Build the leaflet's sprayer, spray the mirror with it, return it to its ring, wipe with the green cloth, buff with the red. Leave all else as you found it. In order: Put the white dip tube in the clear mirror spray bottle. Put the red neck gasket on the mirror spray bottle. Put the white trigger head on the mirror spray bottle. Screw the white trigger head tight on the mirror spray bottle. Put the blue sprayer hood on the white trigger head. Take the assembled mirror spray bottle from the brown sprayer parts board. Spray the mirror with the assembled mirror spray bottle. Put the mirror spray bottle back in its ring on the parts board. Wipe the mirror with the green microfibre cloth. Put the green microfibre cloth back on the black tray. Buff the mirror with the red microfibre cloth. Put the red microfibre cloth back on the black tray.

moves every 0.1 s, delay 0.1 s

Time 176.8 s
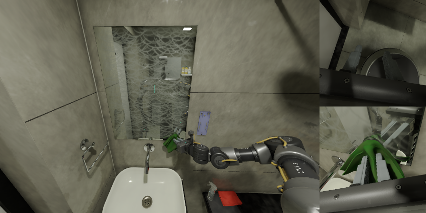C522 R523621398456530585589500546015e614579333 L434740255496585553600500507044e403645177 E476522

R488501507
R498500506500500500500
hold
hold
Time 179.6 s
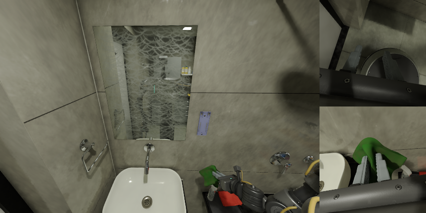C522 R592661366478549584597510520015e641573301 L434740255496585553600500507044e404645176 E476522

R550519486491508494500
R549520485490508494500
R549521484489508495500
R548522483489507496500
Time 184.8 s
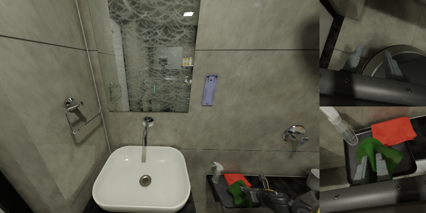C522 R628677354500571571600500500015e643568297 L434740255496585553600500507044e404645176 E476522

R500532508
R501531508
R501531507
R500530506 L500500500
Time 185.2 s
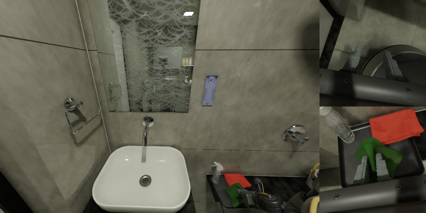C522 R628690357499571571600500501015e638580304 L434740254496585553600500507044e403645176 E476522

R500526504
R500521502
R500517500
R500516499500500500518
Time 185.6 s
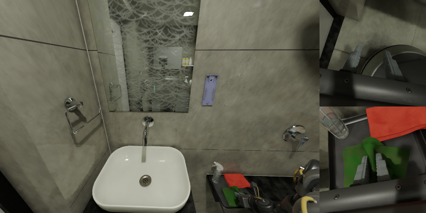C522 R628700359499570571600500501015e633589307 L434740255496585553600500507044e404645176 E476522

R500511499
hold
hold
R501501499499500500528
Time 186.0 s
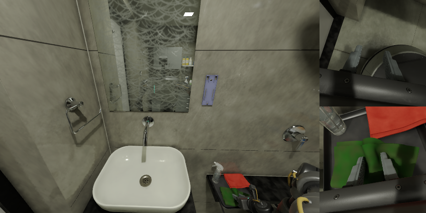C522 R628703359499570571600500501033e632592308 L435740255496585553600500507044e404645176 E476522

R501498499
R501494499e506494495
R501484495e512485490
R502474491
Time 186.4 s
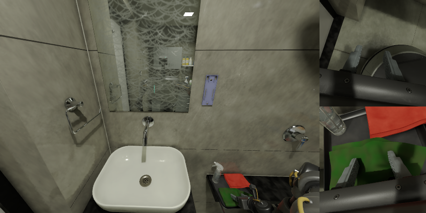C522 R628702358499571571600500501061e634589306 L434740255496585553600500507044e404645176 E476522

R505469493
R506473500501500500494
R510478508
R515482517500500500500
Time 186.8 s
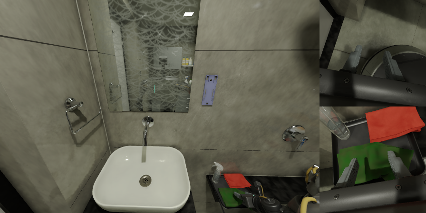C522 R630690357500570571600500501061e640578302 L435740255496585553600500507044e404645177 E476522

R519487527499500500505
R523490535
R525493538
R523493537
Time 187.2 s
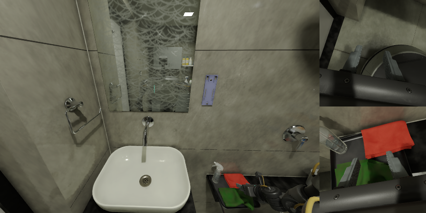C522 R639685369500571571600500501055e640576303 L434740255496585553600500507044e404645176 E476522

R514496523
hold
hold
R500499499
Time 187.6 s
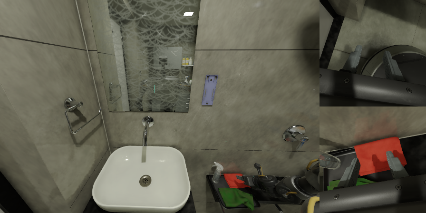C522 R644684377500571570600500501055e639576304 L434740255496585553600500507044e404645176 E476522

hold
hold
R500500500
hold
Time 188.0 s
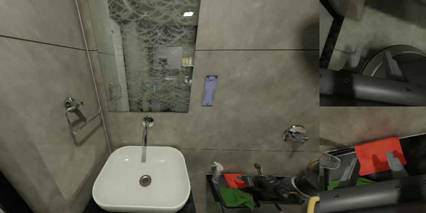C522 R644684377500571571600500501055e639576304 L434740255496585553600500507044e404645176 E476522

hold
R499516508500499500500
R498533516
R497541521500498500500
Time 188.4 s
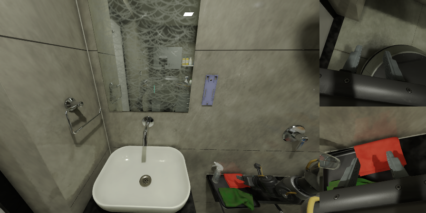C522 R644688380499571571600500501055e635584307 L435740255496585553600500507044e404645177 E476522

R498538520500498500500
R499528513
R499518507
R500513504
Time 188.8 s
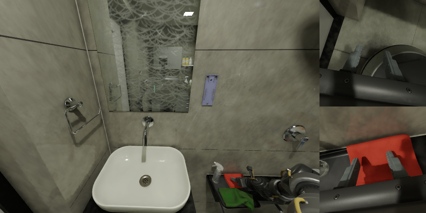C522 R643702386497571570600500504055e626599310 L434740255496585553600500507044e404645176 E476522

R499512504
R500508503
hold
hold
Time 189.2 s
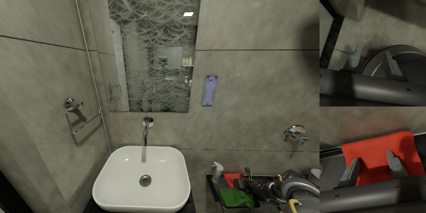C522 R643705388498571571600500503055e624604311 L434740255496585553600500507044e404645176 E476522

R500502500500500500490
hold
hold
hold
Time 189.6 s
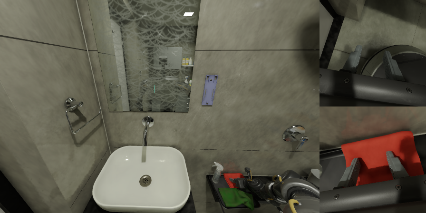C522 R643705388497570571600500503046e624604311 L435740255496585553600500507044e404645177 E476522

R500502499500500500497
hold
hold
hold
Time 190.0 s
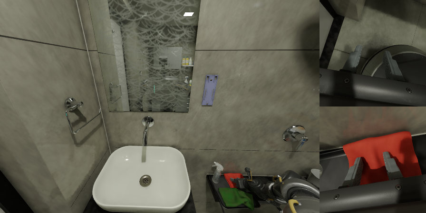C522 R643705388498570571600500503043e624604310 L435740255496585553600500507044e404645177 E476522

R500502499499499500490
hold
hold
hold
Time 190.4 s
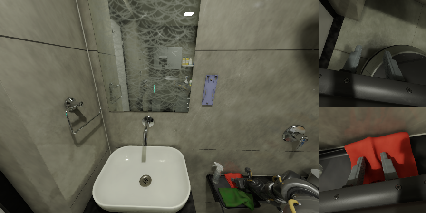C522 R643705388497570571600500504033e624605310 L435740255496585553600500507044e404645177 E476522

R500502500499500500490
hold
R499502499500500500497
hold
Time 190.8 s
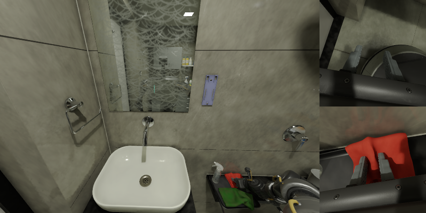C522 R643705388497570571600500504022e624605310 L435740255496585553600500507044e404645177 E476522

R500502499499500500490
hold
hold
hold
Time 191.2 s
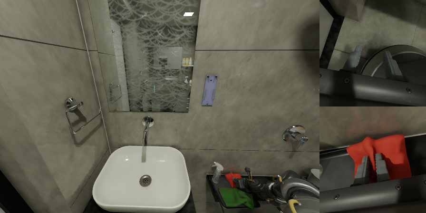C522 R643705388497570571600500504014e624604311 L435740255496585553600500507044e404645177 E476522

R500502499500500500493
R500502499500500500493
R500502500499500500495
R500502500499500500495
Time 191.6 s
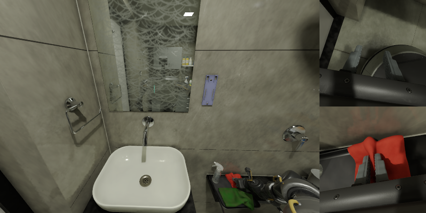C522 R643705388497570571600500504011e624604310 L435740255496585553600500507044e404645177 E476522

R500502499499500500495
hold
R500497499
R500488500
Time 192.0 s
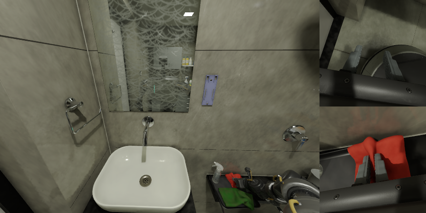C522 R643705388497571571600500504011e624603311 L435740255496585553600500507044e404645177 E476522

R500480500
R500476500
R500472493
R500468482
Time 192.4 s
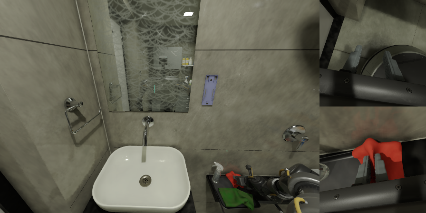C522 R643697387498571571600500503010e631591310 L434740255496585553600500507044e404645176 E476522

R500473480
R500486488
hold
hold
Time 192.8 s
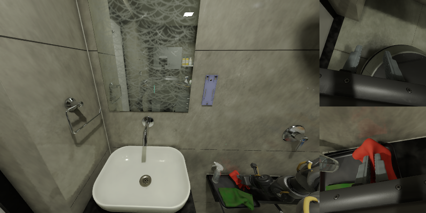C522 R643688381497571571600500504010e636582307 L434740255496585553600500507044e404645177 E476522

hold
hold
hold
hold
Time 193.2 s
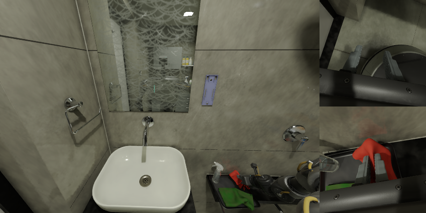C522 R643688381497571570600500504010e636582307 L434740255496585553600500507044e404645176 E476522

hold
hold
R500497500e498497504 L500498500
R500493500e498493503 L500493500e500493500
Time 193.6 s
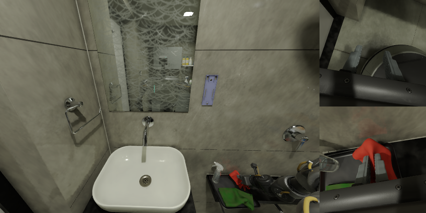C522 R643688381497571570600500504010e636582307 L434740255496585553600500507044e404645176 E476522

R500487501e499488501 L500488500e500488500
R500483499e500484500 L500484500e501483500
R500478500e500479500 L500479500e500479499
R500474500e502475498 L500475500e498477498
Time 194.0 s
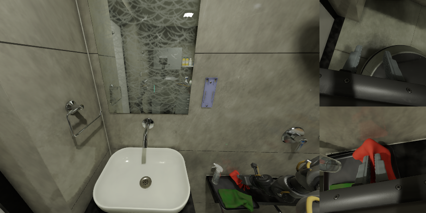C522 R643688381497571570600500504010e636581307 L434740255496585553600500507044e404644176 E476522

R499473500e503474498 L499474500e497477498
R500476499e501477499 L499477500e499478499
R500479500e500479500 L500479500e500479500
R500480500e500480500 L501479500e500479500
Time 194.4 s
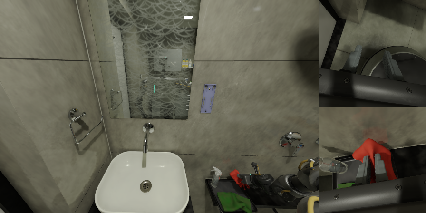C522 R643686381497571570600500504010e636579307 L434738255496585553600500507044e403643176 E476522

R500479500e500479500 L500478500e500479500
R500479500e499479500 L500479500e500478500
R500479500e499480501 L500480500e500479500
R500478500e500478500 L500478500e500479500
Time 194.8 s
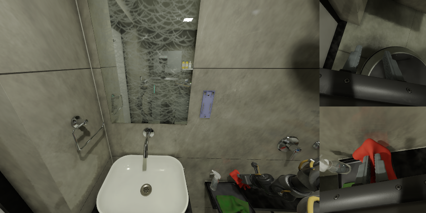C522 R643687381497571570600500504010e636579307 L434738255496585553600500507044e403643176 E476522

R500478500e500479500 L500479500e500479500
R500479499e500479500 L500479500e500479500
R500479499e500480500 L500479500e500479500
R500478500e500479500 L500479500e500479500
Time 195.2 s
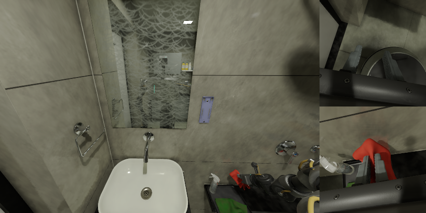C522 R643686381497571570600500504010e636579307 L434738255496585553600500507044e403643176 E476522

R500479500e500480500 L500479500e500479500
R499480500e499481500 L500480500e500479500
R499479500e500480500 L499479500e500479500
R500479500e500479500 L500479500e500479500
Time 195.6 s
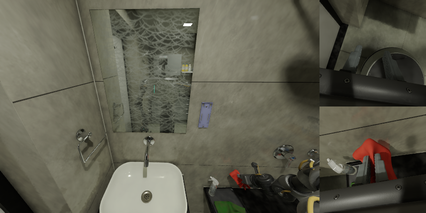C522 R643687381497571570600500504010e636579307 L434738255496585553600500507044e403643176 E476522

R500478500e500479500 L500479500e500479500
R500479500e499480501 L500480500e501479500
R500482500e498483502 L500483500e502480501
R500488500e497488502 L500487499e502483502
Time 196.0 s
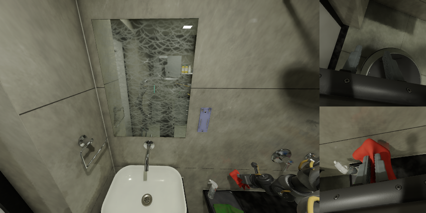C522 R643687381497571570600500504010e636580307 L434739255496585553600500507044e403643176 E476522

R500493500e498493501 L500492500e501489502
hold
hold
hold
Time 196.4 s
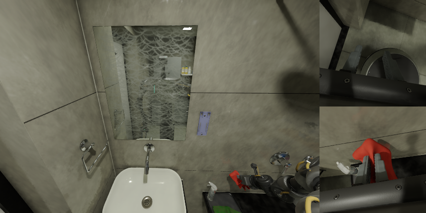C522 R643689381497571570600500504010e635582307 L434740255496585553600500507044e404645176 E476522

hold
hold
hold
hold
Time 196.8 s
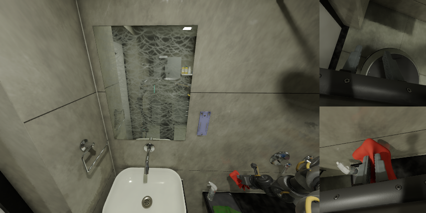C522 R643688381497571570600500504010e635582307 L434740255496585553600500507044e404645176 E476522

hold
hold
R478491500501497501500
R455482501501495503500
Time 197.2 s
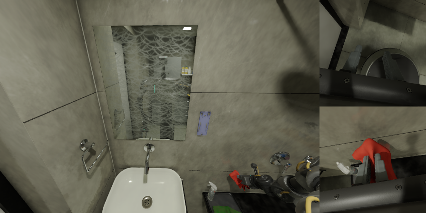C522 R642688381497571570600500504010e636581307 L434740255496585553600500507044e404645176 E476522

R446477502501494505500
R446475501501494506500
R448474501502494506500
R448474500502493506500
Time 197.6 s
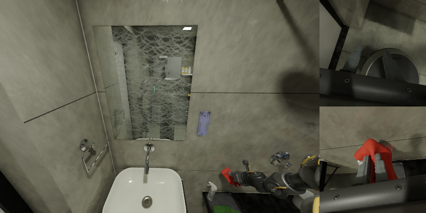C522 R620679382487569571599507512010e639574305 L435740255496585553600500507044e404645177 E476522

R449473500502493506500
R451471500502494506500
R450470499502494507500
R451469499502494507500
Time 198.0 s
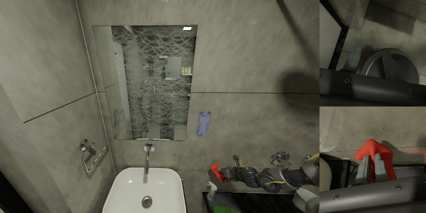C522 R598667382475565572597514521010e640570303 L434740255496585553600500507044e404645176 E476522

R452469499503494506500
R451468499503494506500
R451468498503494507500
R452468498503494507500
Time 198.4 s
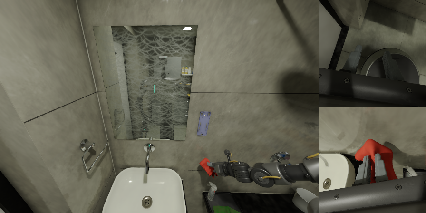C522 R578653381464560572593522529010e640569303 L434740255496585553600500507044e404645176 E476522

R452468498503495506500
R452468498503495506500
R453468498504495506500
R452468498504495506500
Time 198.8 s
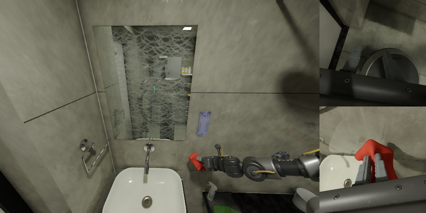C522 R558640381454553571589528537010e638570307 L434740255496585553600500507044e404645176 E476522

R452469498504496505500e488505518
R452470499504496505500e485505521
R451470499504496505500e482504524
R450471499505496505500e478507526
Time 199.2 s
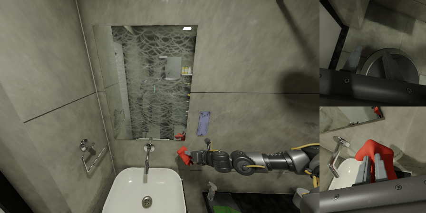C522 R537627380446545571584532544010e632572315 L434740255496585553600500507044e404645176 E476522

R449473499505497504500
R449475499505497503500
R448477500505497503500
R448480501505498502500
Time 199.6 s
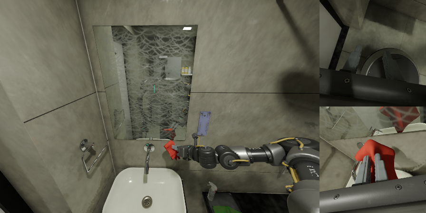C522 R516615380441537572580533549010e620576328 L434740255496585553600500507044e404645176 E476522

R446482502506499501500
R445485503506499500500
R445489504505499499500e448506529
R445493504505500498500
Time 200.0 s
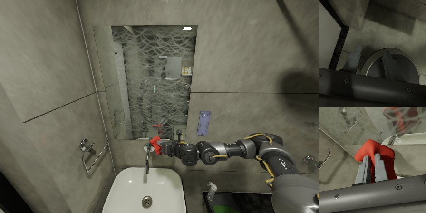C522 R493609381439531573579530553010e600580341 L434740255496585553600500507044e404645176 E476522

R446498505506501497500
R447503506506501496500
R448508507505501494500e442508513
R448512508505502493500e439504510
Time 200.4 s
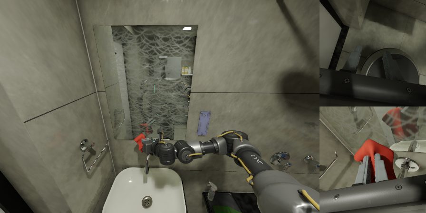C522 R470609383442528576581521554010e576584348 L435740255496585553600500507044e404645176 E476522

R449516509505503492500e438504506
R452520509505503491500
R453525510505503490500
R458526513504503491500
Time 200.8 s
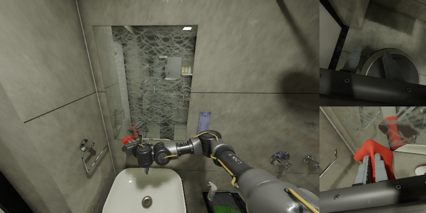C522 R448616387448529581585507552010e550586349 L435740255496585553600500507044e404645176 E476522

R475517524502502494500
R493507534
R503501529
R505500517
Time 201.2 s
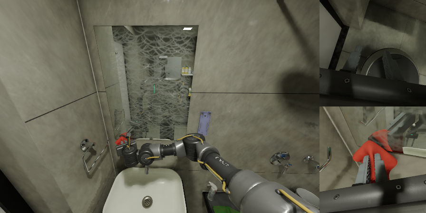C522 R439622398453530583587500550010e541588348 L435740255496585553600500507044e404645177 E476522

R504500509
R502500508
R501500508
hold
